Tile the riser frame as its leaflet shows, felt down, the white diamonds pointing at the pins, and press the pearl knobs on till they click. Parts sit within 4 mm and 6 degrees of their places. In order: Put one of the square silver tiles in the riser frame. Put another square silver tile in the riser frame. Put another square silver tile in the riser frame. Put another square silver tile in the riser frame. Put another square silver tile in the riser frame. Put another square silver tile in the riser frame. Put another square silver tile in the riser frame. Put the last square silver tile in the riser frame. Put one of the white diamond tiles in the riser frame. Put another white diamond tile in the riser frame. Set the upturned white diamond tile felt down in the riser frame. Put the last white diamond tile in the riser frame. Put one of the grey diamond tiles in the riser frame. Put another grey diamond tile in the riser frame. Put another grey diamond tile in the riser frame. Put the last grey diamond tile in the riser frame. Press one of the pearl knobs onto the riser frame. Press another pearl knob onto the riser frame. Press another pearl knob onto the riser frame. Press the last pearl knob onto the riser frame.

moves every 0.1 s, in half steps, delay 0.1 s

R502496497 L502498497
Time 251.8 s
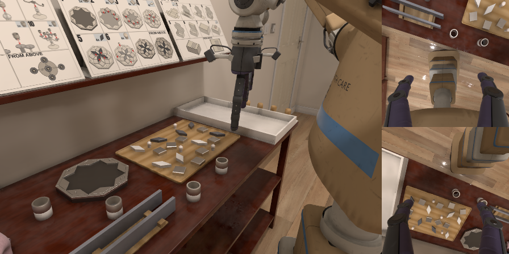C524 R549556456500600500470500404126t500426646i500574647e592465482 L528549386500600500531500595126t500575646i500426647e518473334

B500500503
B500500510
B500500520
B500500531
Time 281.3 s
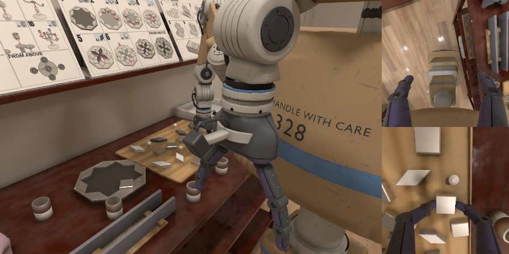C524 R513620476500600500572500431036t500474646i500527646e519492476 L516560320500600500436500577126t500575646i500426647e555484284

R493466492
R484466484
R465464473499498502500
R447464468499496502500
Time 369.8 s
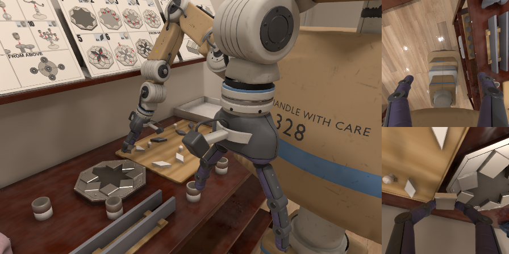C524 R440608451455589508481500402036t500473646i500526646e492497469 L516560320500600500436500577126t500575646i500426647e555484284

R427504438502462501500
R433506444499462502500
R446506453499464502500
R461504464499474502500
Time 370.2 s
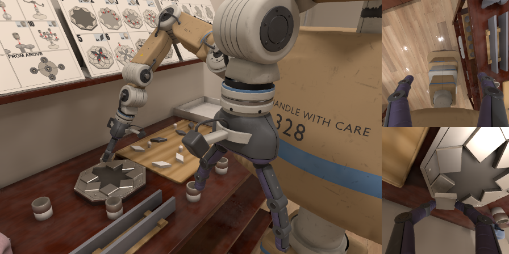C524 R427610440455589497506500400036t500473646i500526646e486503468 L516560320500600500436500577126t500575646i500426647e555484284

R474506476499482502500
R487510486
R498516496
R502516501502500501500t500506499i500491498
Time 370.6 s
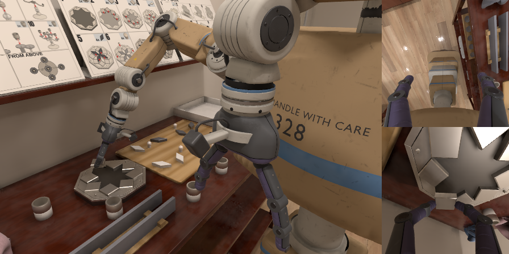C524 R422613435455589492517499401036t500473646i500526646e482508467 L516560320500600500436500577126t500575646i500426647e555484284

R503512499t500503499i500495499
hold
hold
R503496502
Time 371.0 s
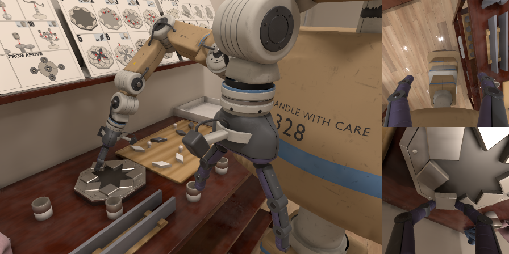C524 R422615435455589492517500402037t500473646i500527647e481510467 L516560320500600500436500577126t500575646i500426647e555484284

hold
hold
R503496499
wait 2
R503498499
R500500500
R502502501
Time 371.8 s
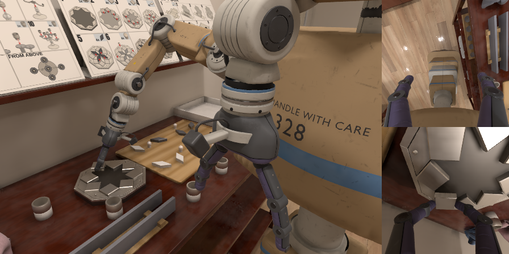C524 R422615435455589492517500401037t500473646i500527647e481510467 L516560320500600500436500577126t500575646i500426647e555484284

R502502501
R502502501
R502502501
R502502501
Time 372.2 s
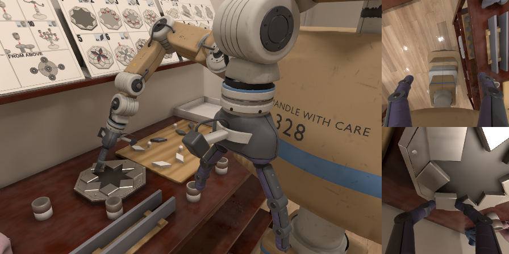C524 R421617436455589492517500401037t500473646i500527647e481511467 L516560320500600500436500577126t500575646i500426647e555484284

R503500499
R503498499
hold
hold
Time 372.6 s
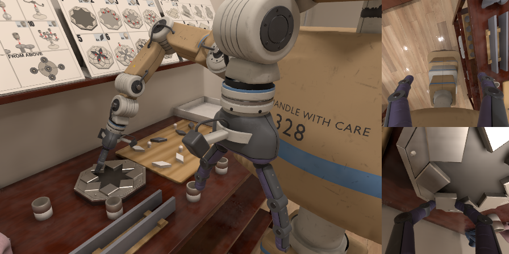C524 R421618436455589492517500401037t500473646i500527647e481511467 L516560320500600500436500577126t500575646i500426647e555484284

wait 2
R503498499500498500500
R503502499500496500500
hold
R502500501
hold
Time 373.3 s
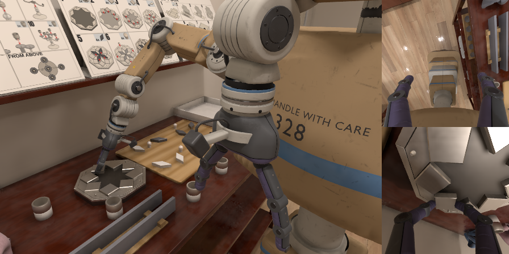C524 R421618436455589492519500402037t500473646i500527647e480512466 L516560320500600500436500577126t500575646i500426647e555484284

R500498500
hold
R501496503
hold
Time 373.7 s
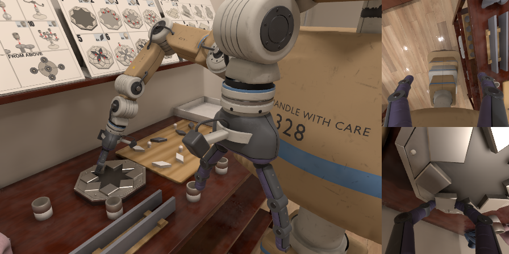C524 R421619436455589492519500402037t500473646i500527647e480512466 L516560320500600500436500577126t500575646i500426647e555484284

hold
hold
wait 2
Rt500502500i500497500
Rt500501500i500499500
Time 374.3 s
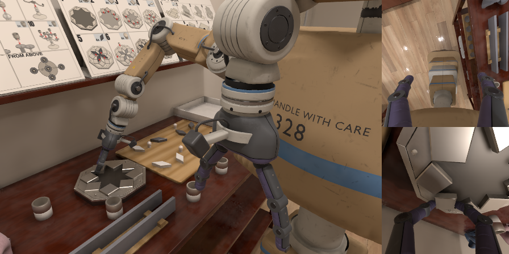C524 R421619436455589492519500402037t500473646i500527647e480512466 L516560320500600500436500577126t500575646i500426647e555484284

Rt500498500i500502500
Rt500496500i500503500
Rt500497500i500503500
hold
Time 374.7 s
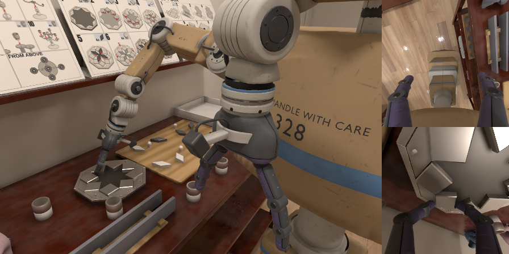C524 R421619436455589492519500402044t500469646i500530647e480512466 L516560320500600500436500577126t500575646i500426647e555484284

hold
hold
Rt500499500
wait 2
R503490499
R503482499
R503476499
R503474499
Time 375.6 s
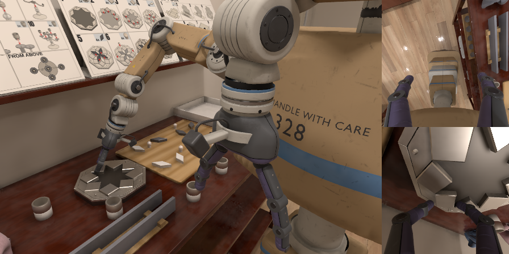C524 R421617436455589492519500402045t500468646i500530647e481511467 L516560320500600500436500577126t500575646i500426647e555484284

R513476505499500497500
R526478515501502494500
R541480528500502491500
R556480539501504489500i500499499e529466510
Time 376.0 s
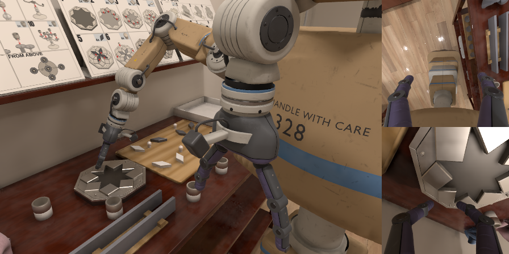C524 R423613437457590492518500402045t500468646i500530647e483507467 L516560320500600500436500577126t500575646i500426647e555484284

R571482549501504489500t500501500i500500499
R583486556502502488500i500499500
R587492557501502487500t500504499i500494499
R589494558501504487500t500500501i500500501
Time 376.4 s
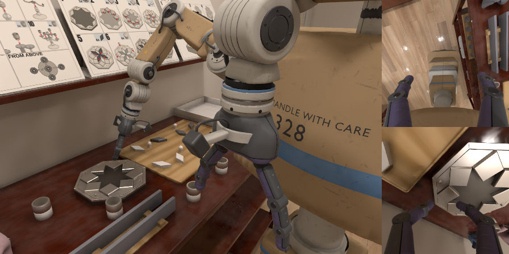C524 R439610449465593494516500401043t500469646i500529646e493496469 L516560320500600500436500577126t500575646i500426647e555484284

R587494557501504489500t500504499i500495499
R587494557501502489500t500499500i500500501
R589494558501502487500t500501500i500501500
R586494558501504487500
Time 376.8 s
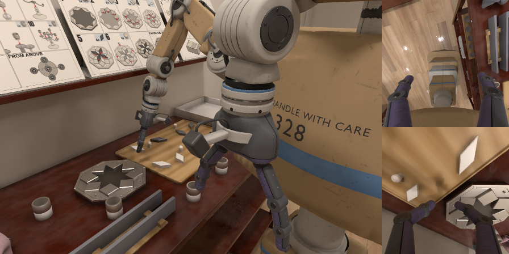C524 R455610459471596496514500401037t500472645i500526646e499490470 L516560320500600500436500577126t500575646i500426647e555484284

R586496558502504488500
R589498558502502488500
R590500560502502488500
R588502559501504487500e527498509
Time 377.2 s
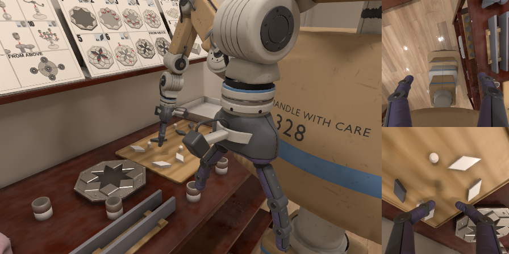C524 R476609473481598497511499401040t500472646i500528646e507485470 L516560320500600500436500577126t500575646i500426647e555484284

R586502558501504487500
R584502555502504488500
R587506554502502488500
R587512554502502488500
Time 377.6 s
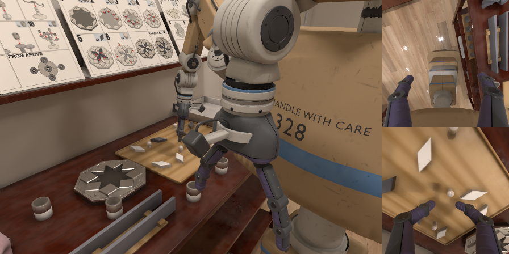C524 R492610483488599498509499400040t500472646i500528646e511485471 L516560320500600500436500577126t500575646i500426647e555484284

R575518550501504489500
R560524541501504489500
R541524528501502489500
R527522518
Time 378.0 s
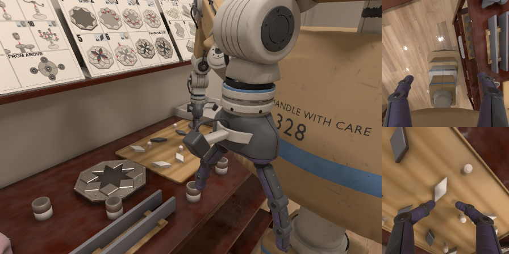C524 R507614493496600499507499400040t500472646i500528646e513490474 L516560320500600500436500577126t500575646i500426647e555484284

R514520508
R505518503
R503516499
R503514499
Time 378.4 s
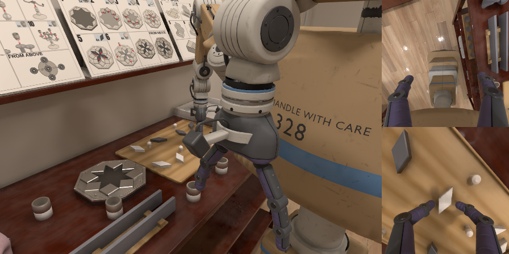C524 R511620496499600499506499400040t500472646i500528646e513496476 L516560320500600500436500577126t500575646i500426647e555484284

R500508500
R500504500
hold
R503498499
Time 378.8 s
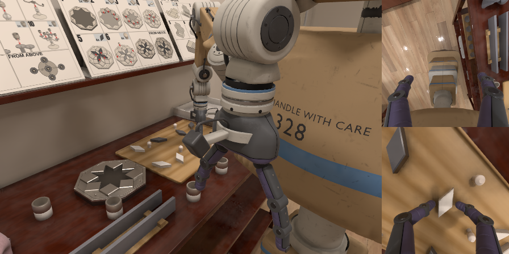C524 R511622496499600500506500400040t500472646i500528646e512497477 L516560320500600500436500577126t500575646i500426647e555484284

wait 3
Rt500505500i500495500
hold
Rt500505500
Rt500505500i500495500
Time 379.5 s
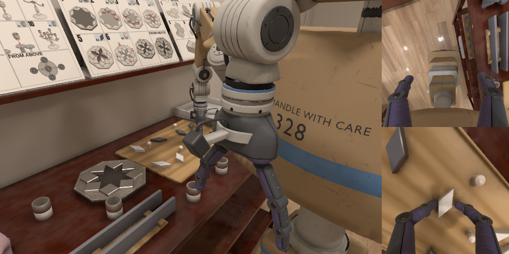C524 R511622496499600500506500400033t500475646i500525646e512497477 L516560320500600500436500577126t500575646i500426647e555484284

Rt500505500i500495500
Rt500505500
Rt500501499i500498499
Rt500504498i500493497
Rt500506498i500490497
hold
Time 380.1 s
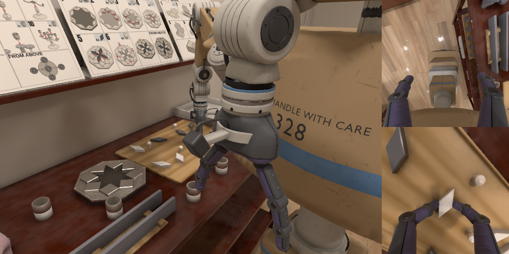C524 R511622496499600500506500400026t500479646i500521646e512497477 L516560320500600500436500577126t500575646i500426647e555484284

hold
Rt500507498
hold
hold
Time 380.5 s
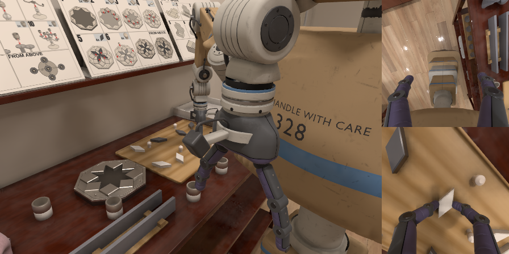C524 R511622496499600500506500400024t500480646i500521646e512497477 L516560320500600500436500577126t500575646i500426647e555484284

R503490499
R503482499
R503474499
R501468498
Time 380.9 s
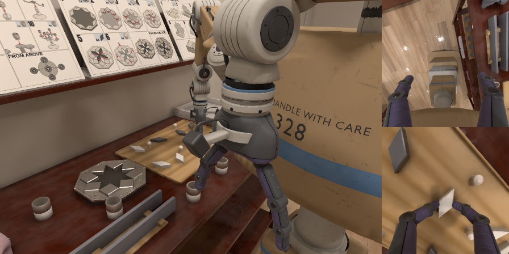C524 R511619496499600500506500400024t500480646i500521646e513494476 L516560320500600500436500577126t500575646i500426647e555484284

R495468493
R488468484500498500500
R477464471
R465464457500498500500
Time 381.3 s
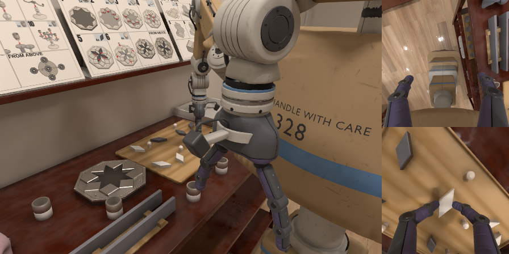C524 R508613493500600500507500400024t500480646i500521646e511488473 L516560320500600500436500577126t500575646i500426647e555484284

R449472441500496500500
R436482427
R434488421
R434488419499496502500
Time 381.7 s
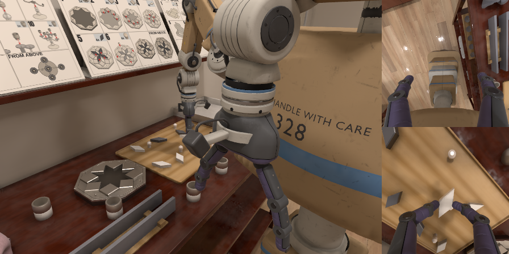C524 R497609481500600501509501400024t500480646i500521646e507483469 L516560320500600500436500577126t500575646i500426647e555484284

R434490421
R433494423499496502500
R432496422
R432496422498496499500
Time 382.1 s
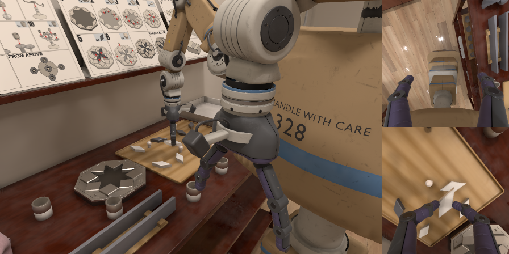C524 R481608463499600500512500401024t500480646i500521646e497482464 L516560320500600500436500577126t500575646i500426647e555484284

R431498419
R433502420499496502500
R433502420
R431500419499496502500
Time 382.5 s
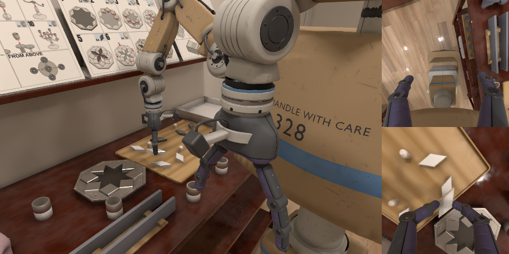C524 R468608448500600500514500401024t500480646i500521646e490486463 L516560320500600500436500577126t500575646i500426647e555484284

R431500419
R432502422499496502500e449574496
R437504429499496502500
R445506439499496502500
